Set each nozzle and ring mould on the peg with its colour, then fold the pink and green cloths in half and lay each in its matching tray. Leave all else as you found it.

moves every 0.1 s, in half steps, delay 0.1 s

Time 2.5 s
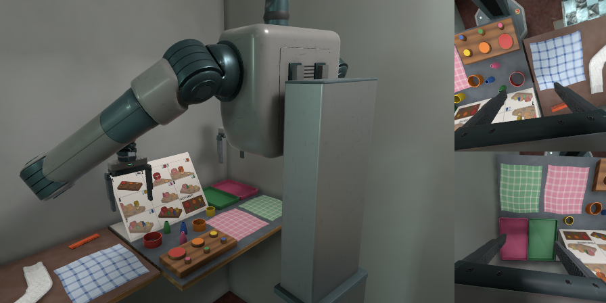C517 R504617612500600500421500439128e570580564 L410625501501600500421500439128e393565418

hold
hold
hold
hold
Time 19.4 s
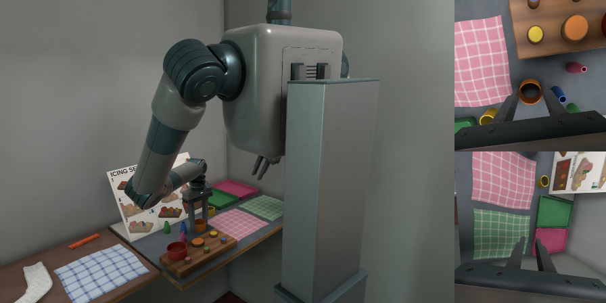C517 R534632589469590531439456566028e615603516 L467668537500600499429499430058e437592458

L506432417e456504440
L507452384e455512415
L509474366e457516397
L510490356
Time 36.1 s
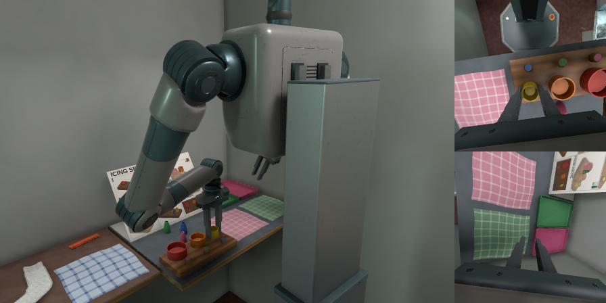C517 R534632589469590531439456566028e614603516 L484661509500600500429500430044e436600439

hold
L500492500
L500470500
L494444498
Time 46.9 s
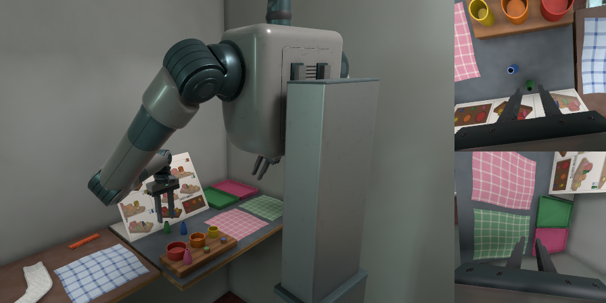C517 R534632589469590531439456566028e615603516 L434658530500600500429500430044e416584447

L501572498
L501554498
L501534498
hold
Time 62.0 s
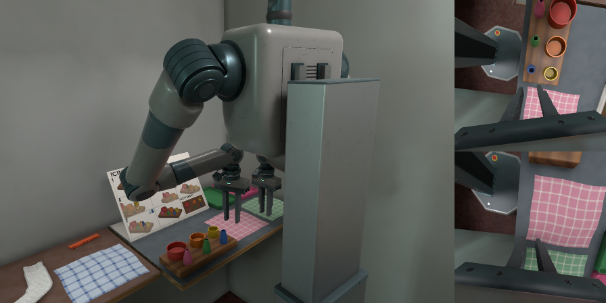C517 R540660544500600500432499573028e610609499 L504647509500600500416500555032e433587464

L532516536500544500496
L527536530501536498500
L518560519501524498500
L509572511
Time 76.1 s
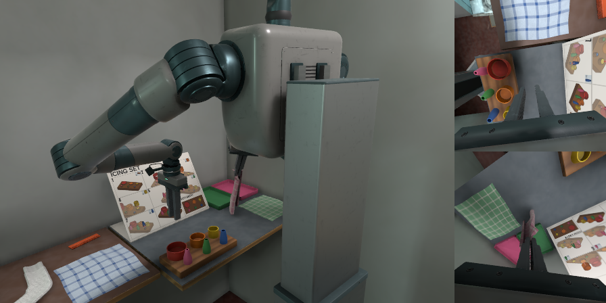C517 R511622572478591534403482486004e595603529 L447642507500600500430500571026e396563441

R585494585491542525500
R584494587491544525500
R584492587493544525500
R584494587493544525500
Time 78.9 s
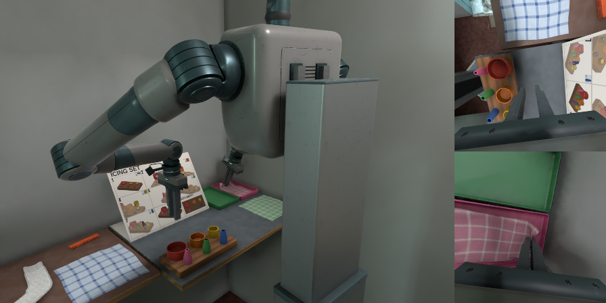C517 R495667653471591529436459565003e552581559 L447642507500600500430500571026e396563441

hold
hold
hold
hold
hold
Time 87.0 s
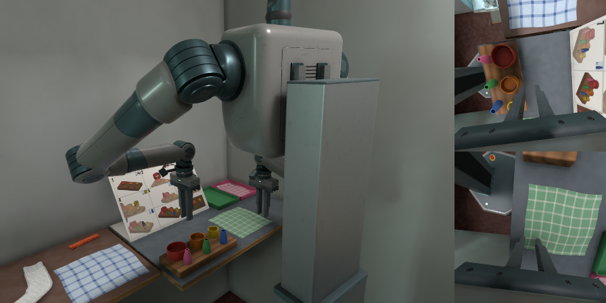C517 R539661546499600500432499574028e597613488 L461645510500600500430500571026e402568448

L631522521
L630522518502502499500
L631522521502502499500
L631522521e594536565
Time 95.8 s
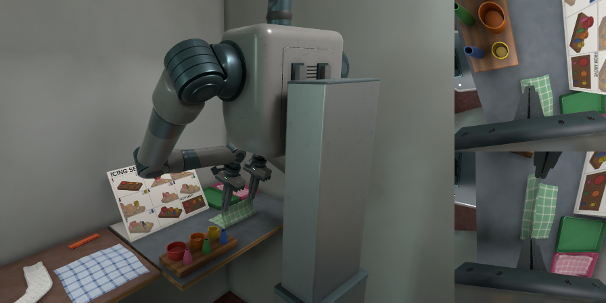C517 R522652571485598515433478571002e589613503 L492651543484598515433478571002e436575480

R440554560482500481500 L438556560482500481500
R454566546480498480500 L453566545481500478500
R469568531482498483500 L469568531484500481500
R481562518487500486500 L481564518488500484500
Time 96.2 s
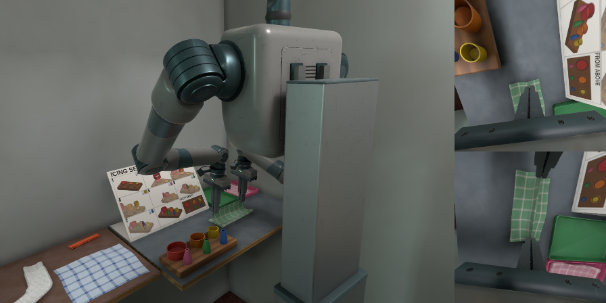C517 R514662580495600504431493572002e575610516 L483661551495600504432494573002e437574482

R490550508492500490500 L489554509492500490500
R495536503495500495500 L496538501495500495500
R498522499 L499524498
hold
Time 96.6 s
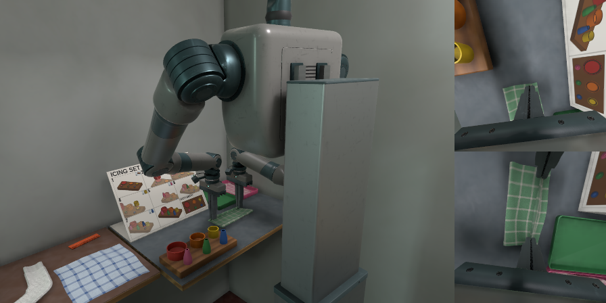C517 R512669582499600500431499573002e571609519 L482668553500600500431499573002e441576482

R501504498500500500524 L499504498500500500524
R501500498
hold
hold
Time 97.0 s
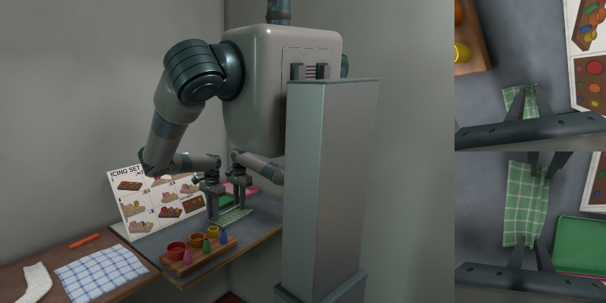C517 R512670582499600500431499573026e571609519 L482669553500600500431500573026e441576482

R499486498501494498500 L501482496
R499468496501486498500 L499452496e478480506
R494452490500474500500 L490422483e451470497
R489450480500466500503 L473404462
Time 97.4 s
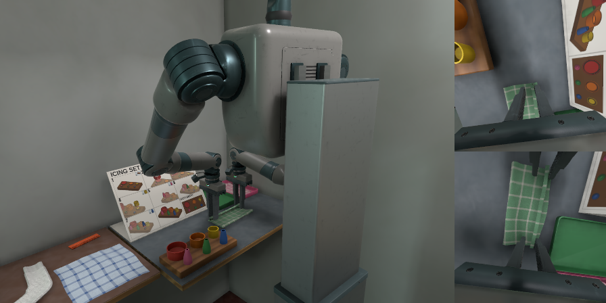C517 R512666581500600500427500568026e571609520 L481664553499600501431499573026e438574482

R483458472500460500500 L456408434499498498500
R481470472500456500500e511492520 L435426410
R479482470500454500500e511492520 L423444394498498499500
R474492464500452500500 L417458384
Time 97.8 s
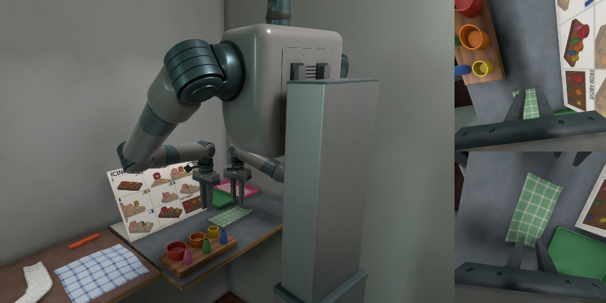C517 R509661577500600500413499549029e573608522 L473651541500600501431499572026e422570473

R472496459500452500500 L418462382498498499500
R470498457500450500500 L416466380
R470498457500450500500 L421468387498498499500
R470498457500450500500 L428470398
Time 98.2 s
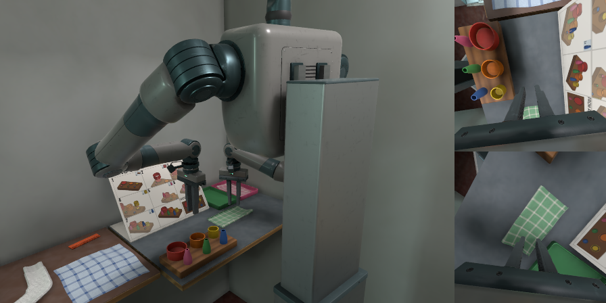C517 R505660571500600501403500524029e574607523 L459645522500600501430499571026e406568456

R468498456500452500500 L445476419
R470498457500452500500 L465484447
R470498457498452499500 L481492470
R470498457498452501500 L493496488
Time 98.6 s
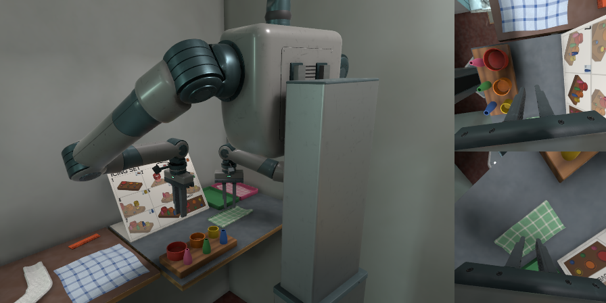C517 R500660564500600501400500497029e574607524 L452642512500600501430500571026e399565446

R470498457498452501500
R470498457499452502500
R470498457500452500500 L501498498500498500500
R470498457500452500500
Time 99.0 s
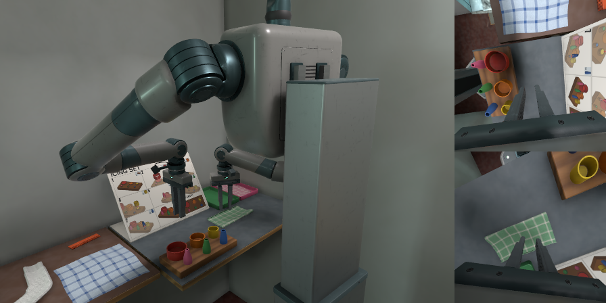C517 R495660558500600500404500473029e573607525 L452642512500600500430500571026e399565446

R470498457500452500500
R470498457500450500500
R472498457500452500500
R474498460500456500500
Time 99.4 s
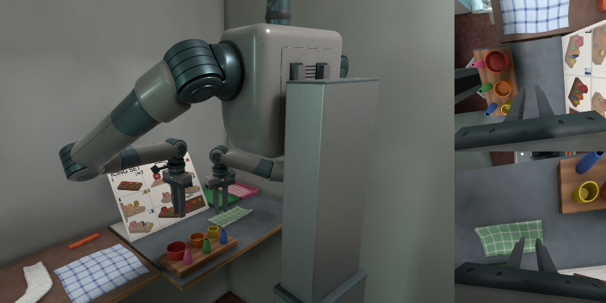C517 R490660552500600501414500448029e571606527 L451642512500600500429500571026e399565446

R478498467500464500500
R485498477499476502500
R491498487499486502500
R498498493
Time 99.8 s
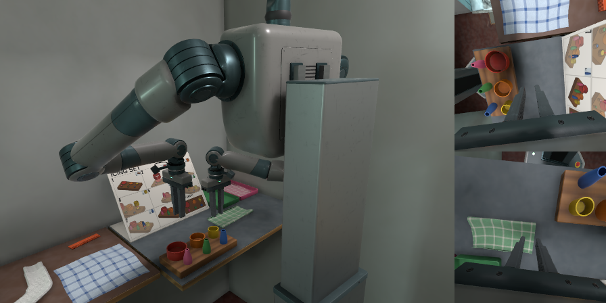C517 R486660547500600501426500433029e569605528 L451642512500600500429500571026e399565446

hold
hold
R498524501500496500500
R493550504500492500500
R490562506500492500500
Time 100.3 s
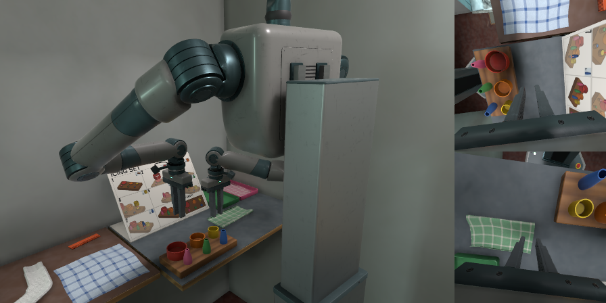C517 R486662547499600500428500431029e569605528 L451642512500600500429500571026e399565446

R490558506500492500500
R495540505
R498524501
R505510503
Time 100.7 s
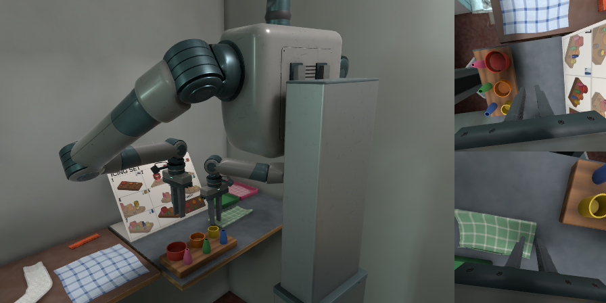C517 R484671548500600500430500428029e567605528 L451642512500600500429500571026e399565446

R510508509
R515506514
R518506517500500500472e512496516
hold
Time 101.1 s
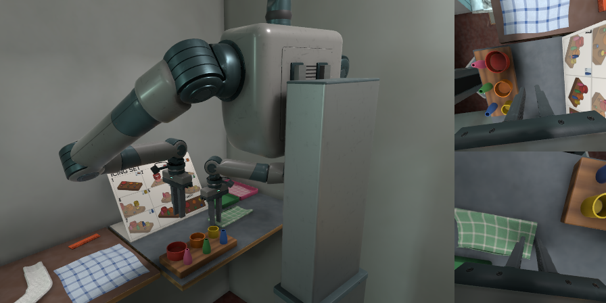C517 R485671548500600500431500428028e568605529 L451642511500600500429500571026e399565446

hold
hold
R506502500
R509476505503500503500
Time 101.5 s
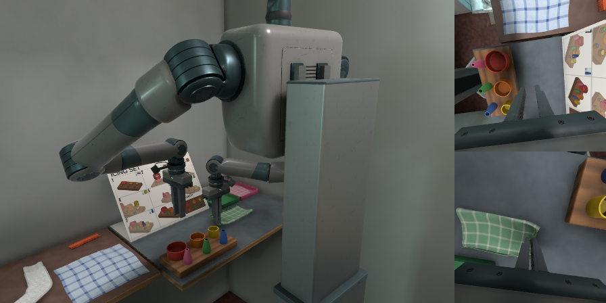C517 R486671550500600500431500428006e569604530 L451642512500600500429500571026e399565446

R514444510508500508500
R520408518513502514500
R529386522515508514500
R532386527517518515500
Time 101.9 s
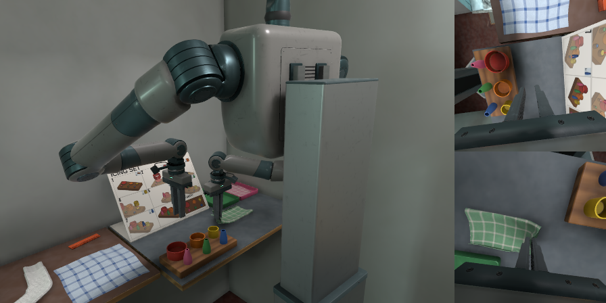C517 R488662552495600505430500428005e576604531 L451642512500600500429500571026e399565446

R535392530519530515500
R536396535518538517500
R541396540520542518500
R542394543520542520500
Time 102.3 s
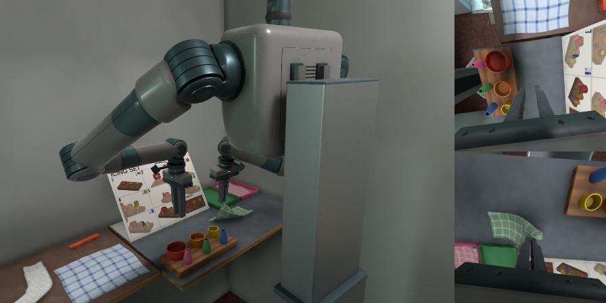C517 R493647556488598515422500438005e581604532 L451642512500600500429500571026e399565446

R546396544520542520500
R546408544518544519500
R545424541514544518500
R540446538507544521500
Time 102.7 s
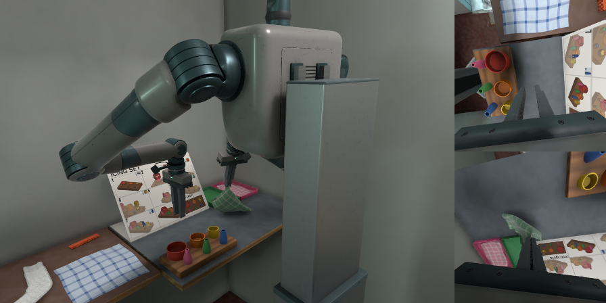C517 R499630563482594528410496457002e587604531 L451642512500600500429500571026e399565446

R535462532500544523500e518506480
R530474527496544524500e517508476
R528480526493544525500
R529486524491544525500
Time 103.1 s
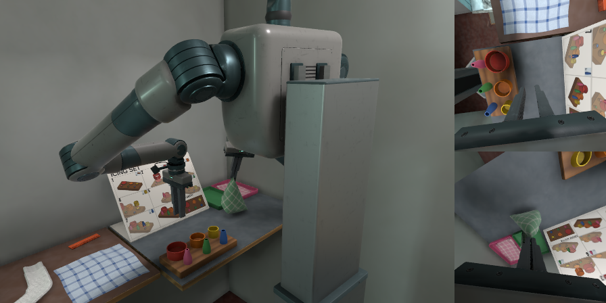C517 R506623570478591534403483483002e591606526 L451642512500600500429500571026e399565446

R528488526491542525500
R528492526491542525500
R526494526491542525500
R522496527491544525500
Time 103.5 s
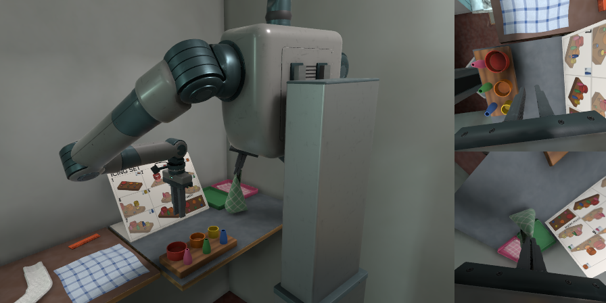C517 R510621574474590535405470507002e592608520 L451642512500600500429500571026e399565446

R519498528491544525500
R515500529491544525500
R508502533491542525500
R491512549490542522500
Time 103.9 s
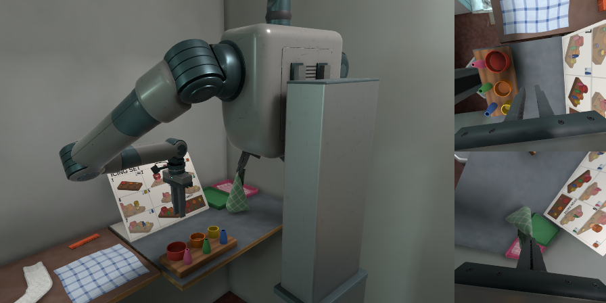C517 R513621579470588537415458531002e590610513 L451642512500600500429500571026e399565446

R471524571487542517500
R445540587484540514500e410496527
R425550592485536510500e398490539
R417556585485526508500e403484544
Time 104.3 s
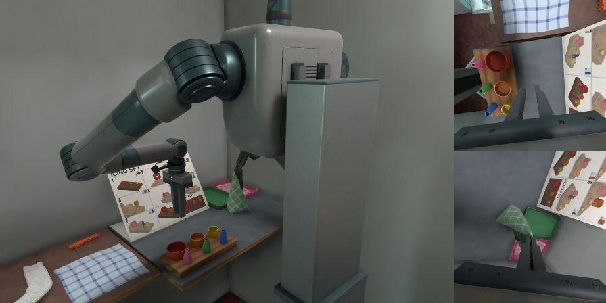C517 R508626590470588537429454553002e578610516 L452642512500600500429500571026e399565446

R419560576486518505500e411480544
R424564566486508505500e425478546
R430568560487502503500e433476548
R433570556487500503500e439472550 Le497494505
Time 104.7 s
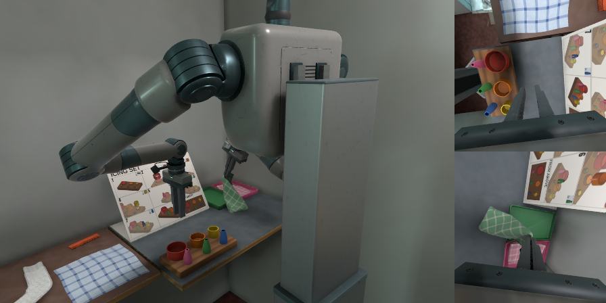C517 R495636603471590532436457564002e565607523 L451642512500600500429500571026e399565446

R433572555487498503500
R434572553487498503500
R436572553487496503500
R436572553487496503500
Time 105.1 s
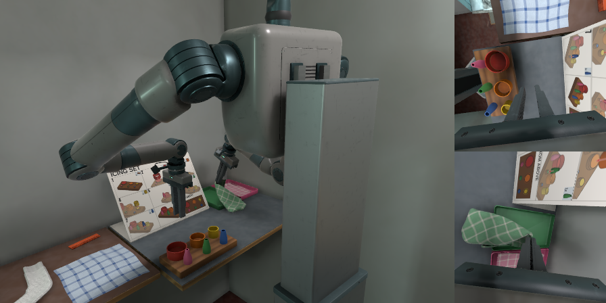C517 R484648612470592524436462567002e555601531 L451642512500600500429500571026e399564446

R438570554487496503500
R443564549
R451556543493498502500
R459548539
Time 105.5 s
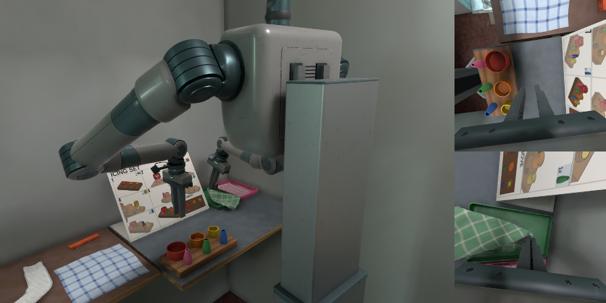C517 R474660621468593517435466568002e545592541 L451642512500600500429500571026e399564446

R466540534
R477528525
R486516515
hold
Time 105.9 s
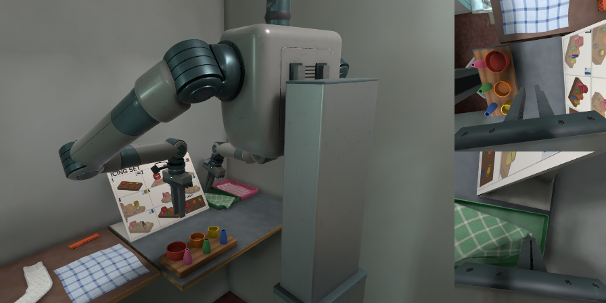C517 R468667626468593515435466568002e538585548 L451642512500600500429500571026e399564446

hold
hold
hold
hold
R502468494506502502500
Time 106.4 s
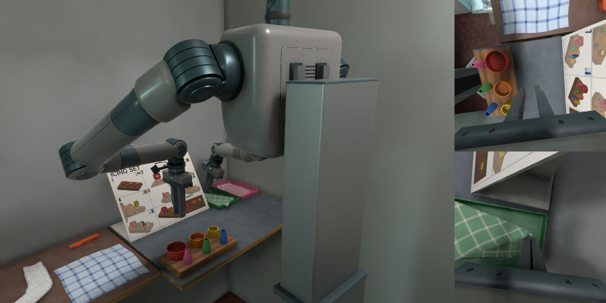C517 R467667627468593516435466568002e537584548 L451642512500600500429500571026e399564446

R503434490512504501500
R507398481517504505500
R514376473519504505500
R523366463516502509500e548550453
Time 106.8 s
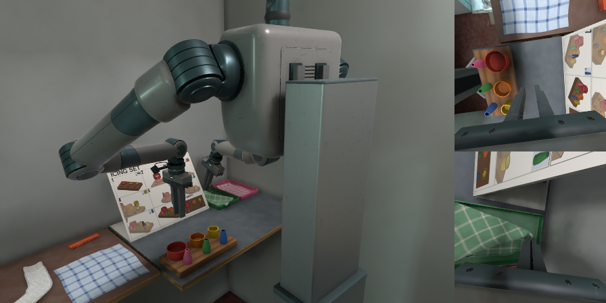C517 R468657625467592522437461567002e543592540 L451642512500600500429500571026e399564446

R530364456514502510500
R538366450511500511500
R544370444511500513500
R551378433509500513500
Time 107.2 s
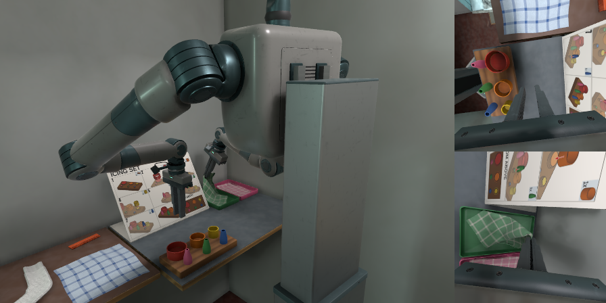C517 R472636619462587530440452563002e551600533 L451642512500600500429500571026e399564446

R556388424507500514500
R563400413504498516500
R569412407502498517500e557532449
R568426400502496517500
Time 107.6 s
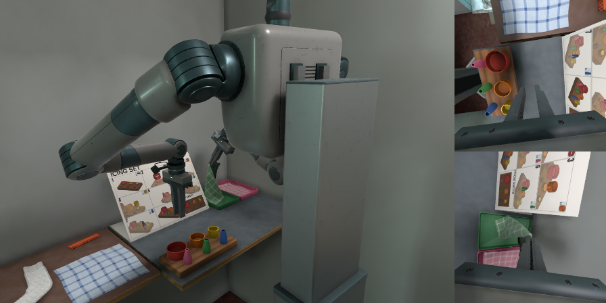C517 R481618606455583534444445561002e559605525 L451642512500600500429500571026e399564446

R567438398500496515500
R560452400499498510500
R553464404500498506500
R548474407
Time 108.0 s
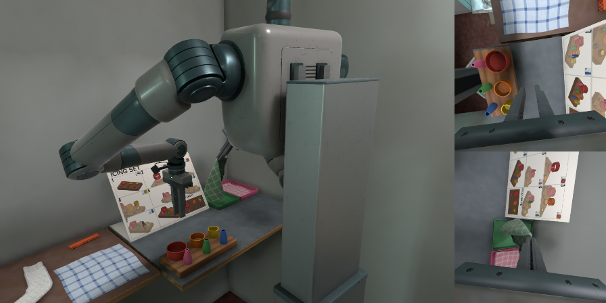C517 R491609591448579534447440560002e567610515 L452642512500600500429500571026e399564446

R543480408
R541484412
R536488421
R526492441
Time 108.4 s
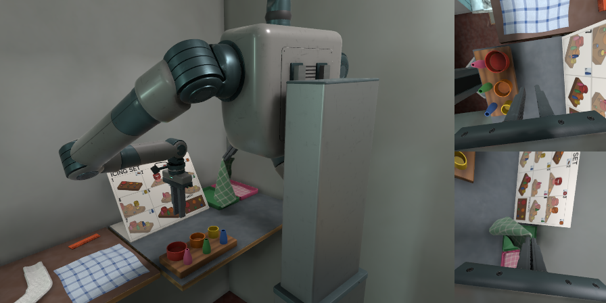C517 R498605577448578534448439559002e571613505 L451642512500600500429500571026e399564446

R516496463
hold
R504498493
hold
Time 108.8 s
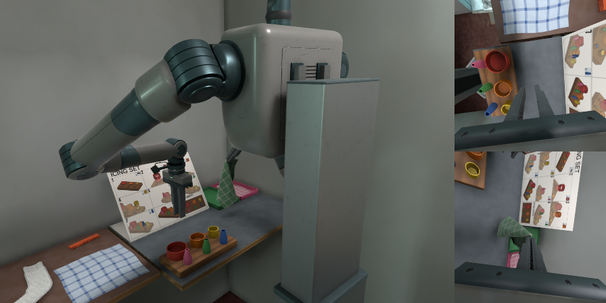C517 R500605571448578534447439560002e573613502 L451642512500600500429500571026e399564446

hold
hold
hold
hold
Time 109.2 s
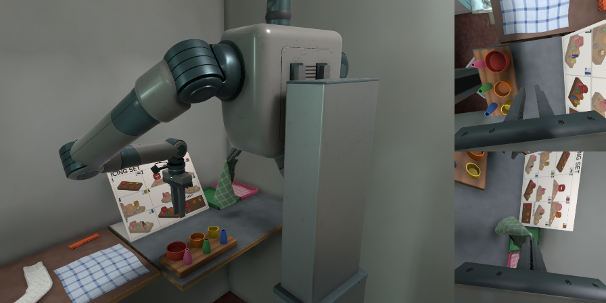C517 R501605571448578533447439560002e573613502 L451642512500600500429500571026e399564446

hold
hold
hold
hold
